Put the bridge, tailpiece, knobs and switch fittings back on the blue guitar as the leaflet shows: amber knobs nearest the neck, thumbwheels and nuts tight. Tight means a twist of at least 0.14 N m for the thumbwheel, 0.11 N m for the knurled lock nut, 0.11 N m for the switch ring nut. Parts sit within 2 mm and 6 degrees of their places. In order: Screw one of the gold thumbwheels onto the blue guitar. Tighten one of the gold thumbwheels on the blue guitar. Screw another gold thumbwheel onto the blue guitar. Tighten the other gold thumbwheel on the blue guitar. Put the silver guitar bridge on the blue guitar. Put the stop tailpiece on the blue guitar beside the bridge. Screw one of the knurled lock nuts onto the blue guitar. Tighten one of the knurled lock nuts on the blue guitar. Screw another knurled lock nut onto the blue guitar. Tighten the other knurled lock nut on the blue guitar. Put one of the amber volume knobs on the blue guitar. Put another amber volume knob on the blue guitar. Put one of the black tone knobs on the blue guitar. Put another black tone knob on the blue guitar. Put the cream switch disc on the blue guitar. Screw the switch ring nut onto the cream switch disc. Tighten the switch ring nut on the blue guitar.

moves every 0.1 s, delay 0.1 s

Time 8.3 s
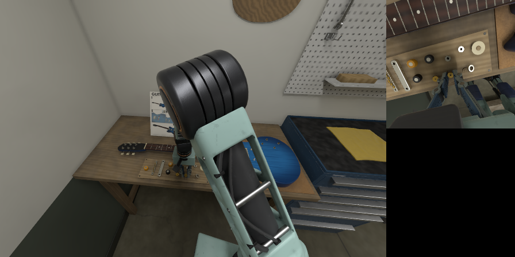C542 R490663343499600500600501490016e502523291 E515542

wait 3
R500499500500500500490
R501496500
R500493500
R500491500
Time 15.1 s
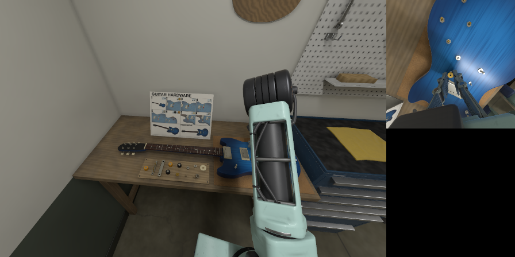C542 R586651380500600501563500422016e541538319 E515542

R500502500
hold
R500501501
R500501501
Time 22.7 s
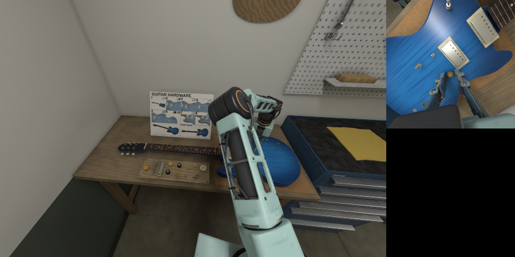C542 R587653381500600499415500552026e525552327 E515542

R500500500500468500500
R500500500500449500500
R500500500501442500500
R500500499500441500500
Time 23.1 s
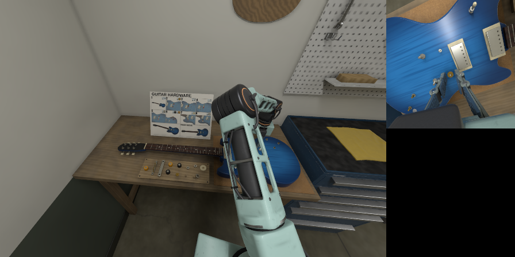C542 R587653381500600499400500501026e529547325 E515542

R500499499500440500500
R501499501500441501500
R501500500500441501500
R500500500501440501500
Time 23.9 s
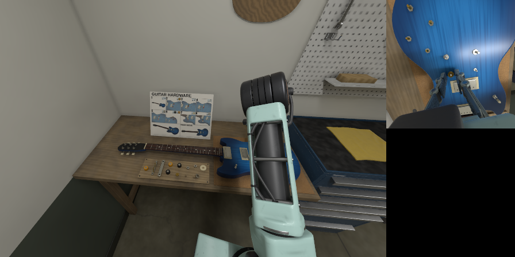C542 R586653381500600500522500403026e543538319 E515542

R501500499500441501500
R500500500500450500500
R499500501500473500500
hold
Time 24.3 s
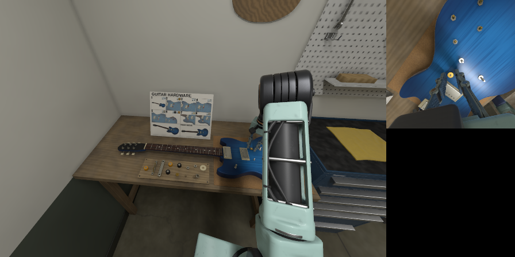C542 R586653380499600500584500446026e549536317 E515542

hold
hold
hold
R500500500500500500474
hold
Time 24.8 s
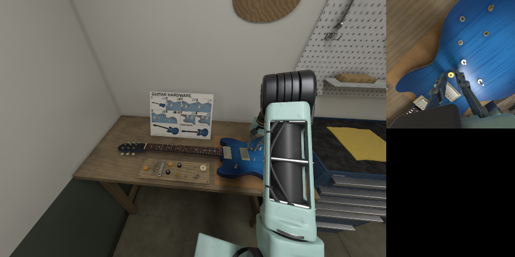C542 R586653380499600500585500448026e549536317 E515542

hold
hold
hold
hold
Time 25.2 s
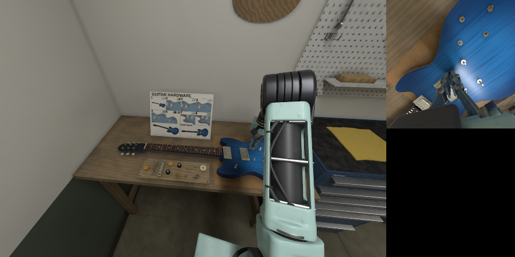C542 R586653380499600500585500448003e549536317 E515542

R500500500
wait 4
R500500500500500500520
hold
hold
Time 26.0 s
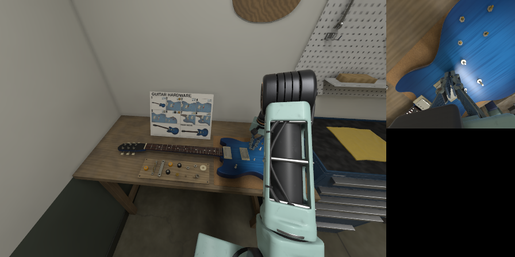C542 R586653380499600500585500448010e549536317 E515542

hold
hold
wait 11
R500501500
hold
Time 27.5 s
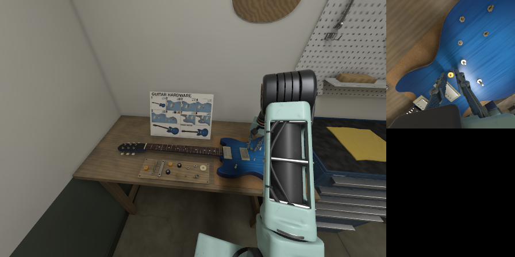C542 R587653380499600500585500448026e549536317 E515542

R500502500
hold
R500501500
hold
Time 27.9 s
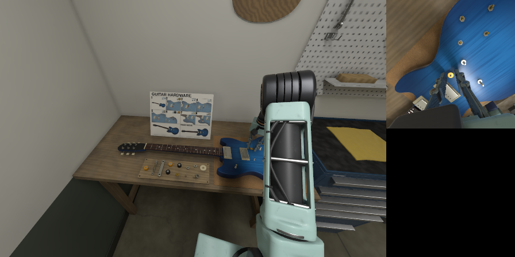C542 R587654380499600500585500448026e549536317 E515542

hold
R500500500500500500474
hold
hold
hold
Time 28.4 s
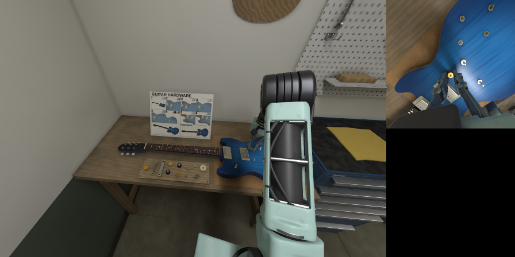C542 R587654380499600500585500448016e549536317 E515542

hold
hold
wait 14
R500500500500506500500
R500500500500521500500
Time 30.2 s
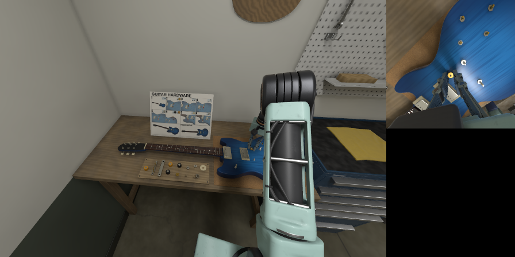C542 R587654380499600500585500447016e549536317 E515542

R500500500500535500500
R500500500500539500500
R500500500500539500500
R500500500499540500500
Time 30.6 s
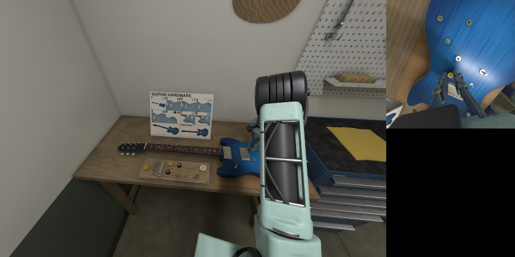C542 R587654380499600500549500413016e545538319 E515542

R500500500499539499500
R500500500500539499500
R500500500500540500500
R500500500499539500500
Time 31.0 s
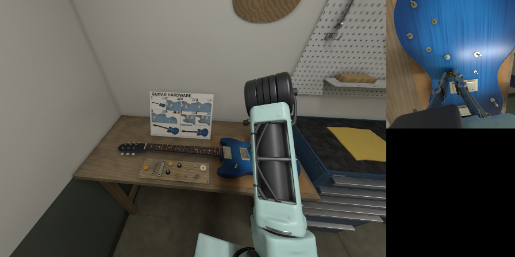C542 R587654381499600500491500400016e541540321 E515542

R500500500499540499500
R500500500500540499500
R500500500500539500500
R500500500499539500500
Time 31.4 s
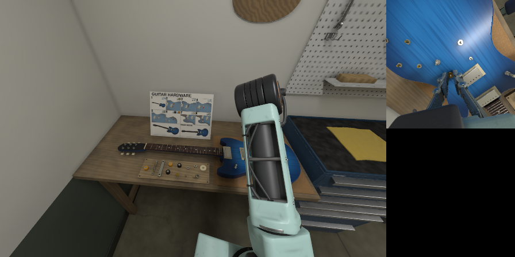C542 R587654380500600500442500418016e538541322 E515542

R499500500499539499500
R499500500500540499500
R500500500500539500500
R500500500499539500500
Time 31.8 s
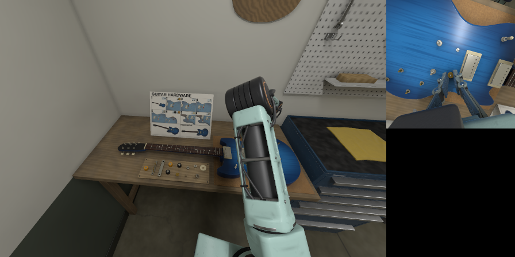C542 R587654380500600500404500472016e532544324 E515542

R500500500499539500500
R499500500500540500500
R499500500500539500500
R499500500499533500500
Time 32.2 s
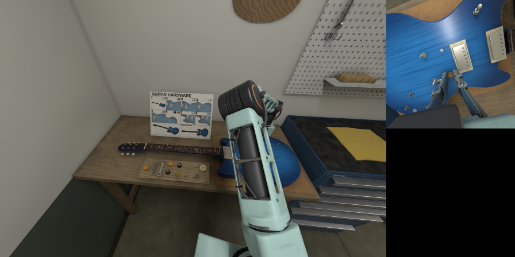C542 R587654380499600500405499531016e528548325 E515542

R500500500499518500500
hold
hold
R500500500500500500514
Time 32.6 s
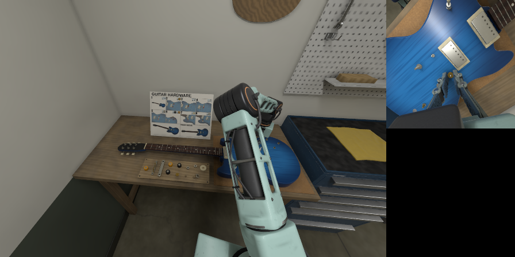C542 R587654380499600499415500552016e528549326 E515542

R500500500500500500510
hold
hold
hold
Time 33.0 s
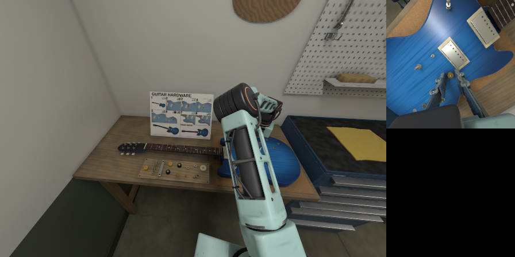C542 R587654380499600499415500552026e528549326 E515542

hold
R500500500500491500500
R500500500500468500500
R500500500500448500500
R501500497500441501500
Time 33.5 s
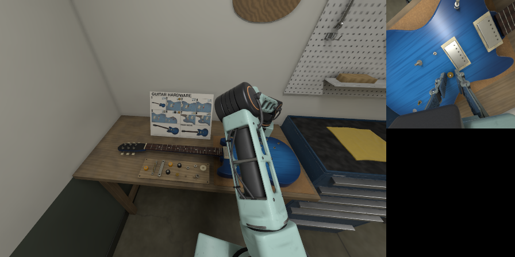C542 R587654380500600499403500524026e531546324 E515542

R500499500501440501500
R500500500500440500500
R500500500500440500500
R500500500501441501500
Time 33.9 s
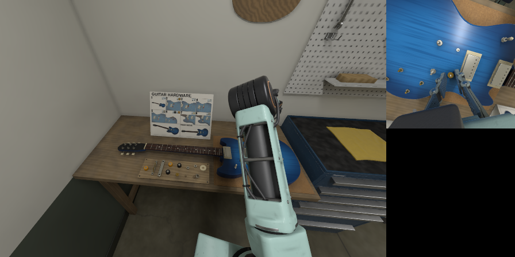C542 R587654380500600499422499438026e538541322 E515542

R500500500501441501500
R500500500500441500500
R500500500500440500500
R500500500500441501500
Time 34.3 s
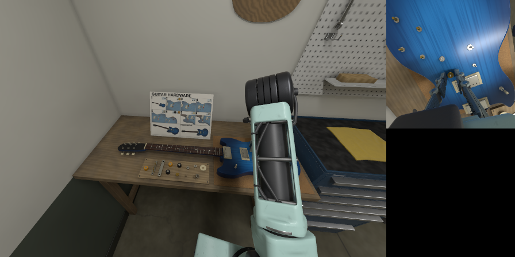C542 R587654380500600499499499400026e545538319 E515542

R500499500500441501500
R500500500501441500500
R500500500501451500500
R500500500500473500500
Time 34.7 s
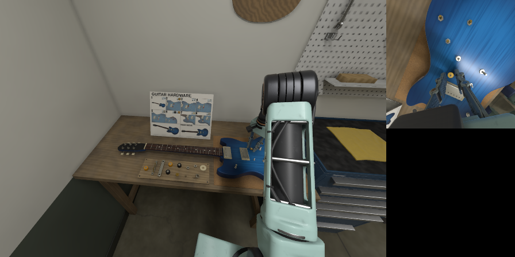C542 R587654380500600500576500436026e552535316 E515542

hold
R499500500
hold
hold
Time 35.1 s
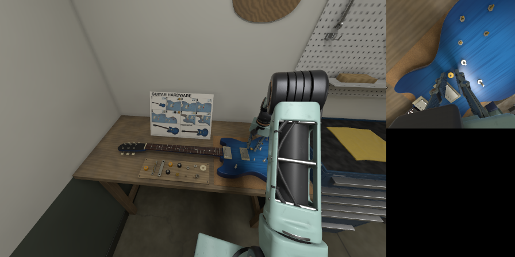C542 R586654380500600500585500448026e552535316 E515542

hold
R500500500500500500474
hold
hold
hold
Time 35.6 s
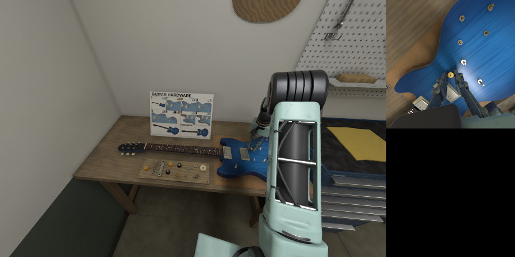C542 R586654380500600500585500448016e552535316 E515542

hold
hold
hold
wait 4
R500500500500505500500
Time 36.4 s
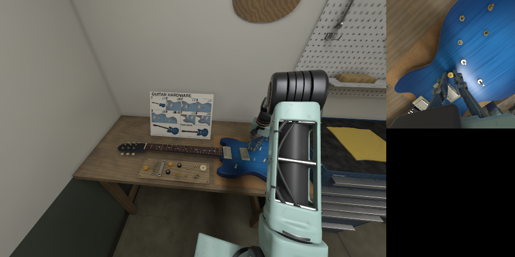C542 R586654380500600500585500448016e552535316 E515542

R500500500500517500500
R500500500500527500500
R500500500500525500500
R500500500500514500500
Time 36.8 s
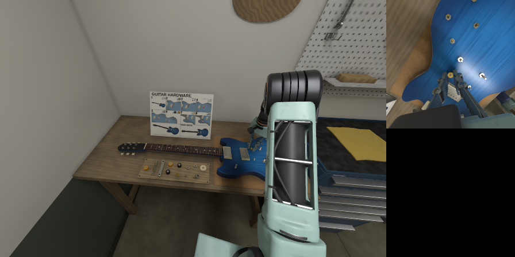C542 R586654380500600500565500424016e550536317 E515542

hold
hold
R500500500500500500514
R500500500500500500510
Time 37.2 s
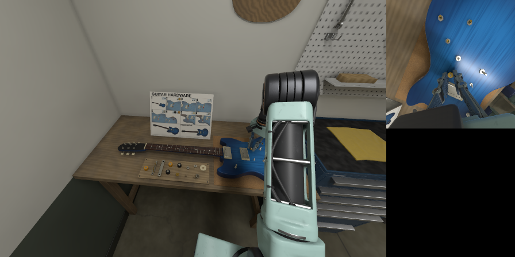C542 R586654380500600500562500421017e550536317 E515542

hold
hold
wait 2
R501501500
hold
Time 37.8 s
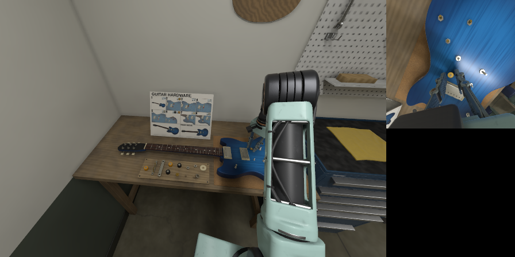C542 R587654380500600500562500422026e550536317 E515542

hold
R499500500501500500500
hold
R500500500
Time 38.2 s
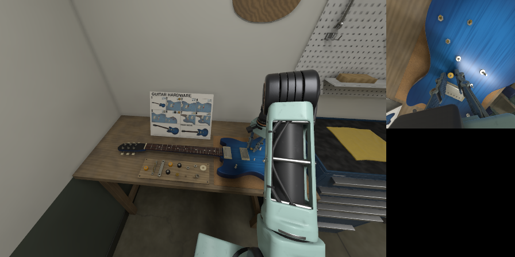C542 R586654380500600501562501422026e550535317 E515542

R500500500500500500474
R500500500
hold
hold
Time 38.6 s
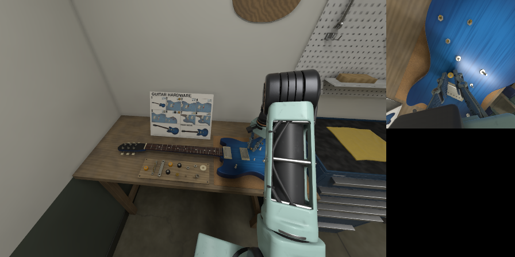C542 R586654380500600501562501422016e550535317 E515542

hold
hold
hold
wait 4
R500500500500503500500
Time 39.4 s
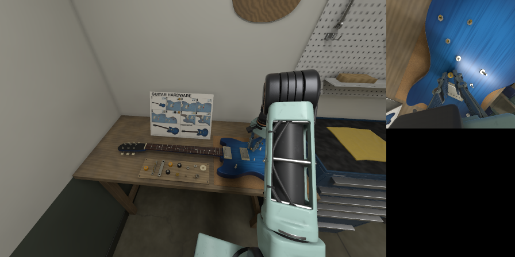C542 R586654380500600501562501422016e550535317 E515542

R500500500500509500500
R500500500500514500500
R500500500500515500500
R500500500500515500500
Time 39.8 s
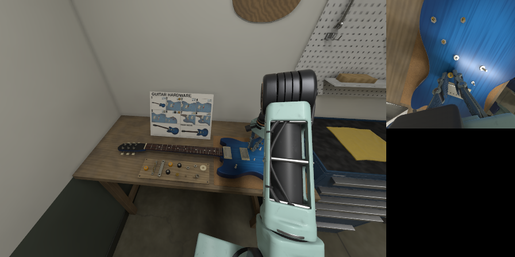C542 R586654380500600501547501412016e549536317 E515542

R500500500500515500500
R500500500500516500500
R500500500500516500500
R501500500500515500500
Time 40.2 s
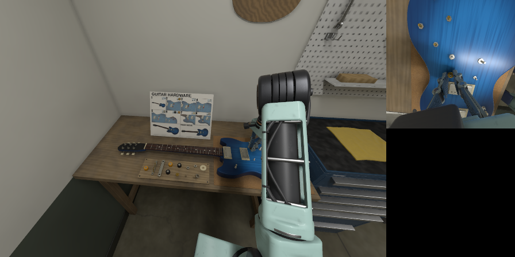C542 R586654380500600501525501403016e547536318 E515542

R500500500500515500500
R500500500500515500500
R500500500500515500500
R501500500499515500500
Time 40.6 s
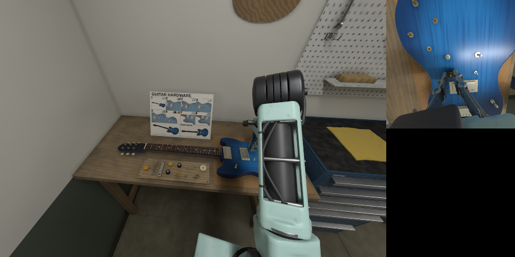C542 R586654380500600501502501400016e545537319 E515542

R501500500499515500500
R500500500500515500500
R500500500500515500500
R500500500500515500500
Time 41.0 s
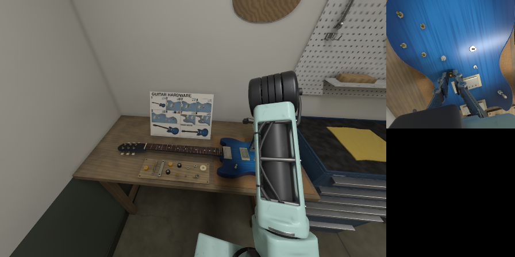C542 R587654381500600500480500402016e543538319 E515542

R500500500500516500500
R500500500500512500500
hold
R500500500500501500500
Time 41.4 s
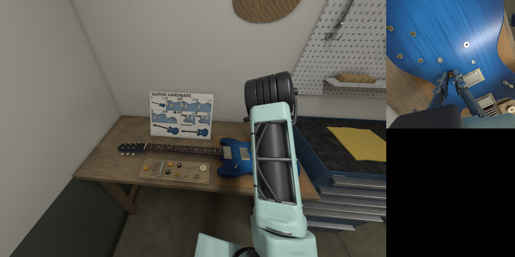C542 R587654381500600500464500407016e542539320 E515542

hold
hold
R500500500500509500500
R500500500500524500500
R500500500499535500500
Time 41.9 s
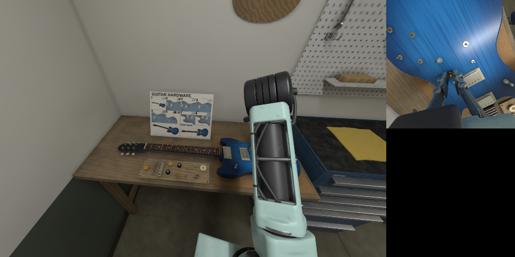C542 R587654381500600501454501411016e541539320 E515542

R500500500499538500500
R500500500500538500500
R500500500500538499500
R500500500499538500500
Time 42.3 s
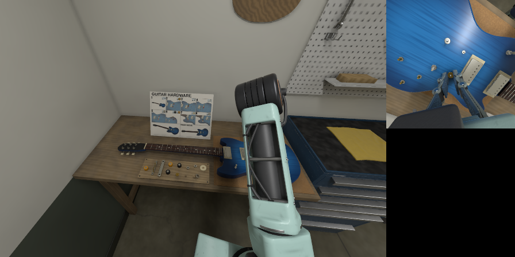C542 R587654381500600500413500450016e536542322 E515542

R500500500499538500500
R500500500500538500500
R500500500500538499500
R500500500499538500500
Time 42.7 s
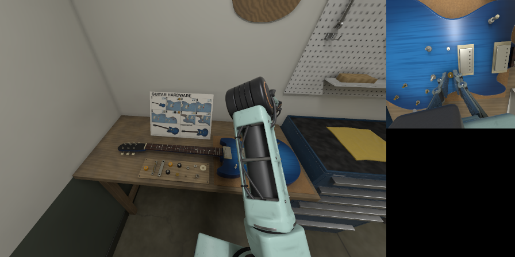C542 R587654381500600500400500506016e532545324 E515542

R500500500499538500500
R500500500500530500500
R500500500500514500500
hold
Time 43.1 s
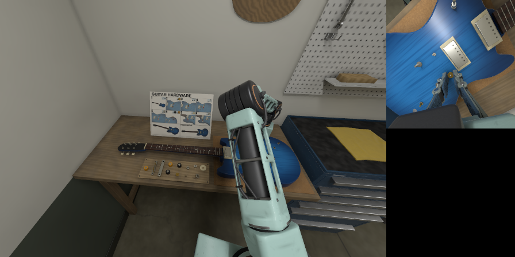C542 R587654380499600499414500552016e530547325 E515542

hold
R500500500500500500515
R500500500500500500510
hold
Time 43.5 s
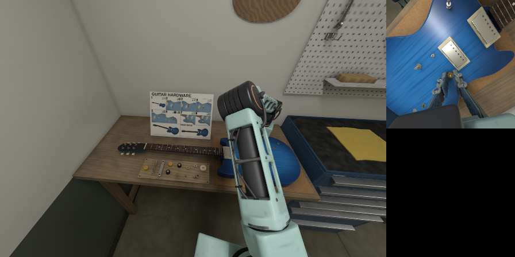C542 R587654380499600499415500552018e530547325 E515542

hold
hold
hold
R500500500500487500500
R500500500500463500500
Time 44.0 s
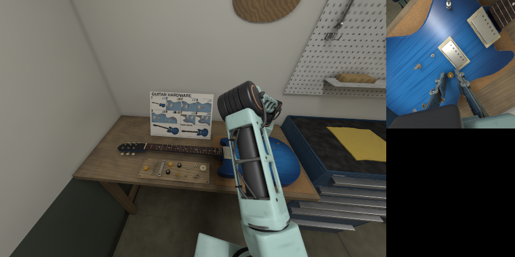C542 R587654380500600499414500550026e530547325 E515542

R500500500500446500500
R500500499500441500500
R500500500500441501500
R501500499500441501500
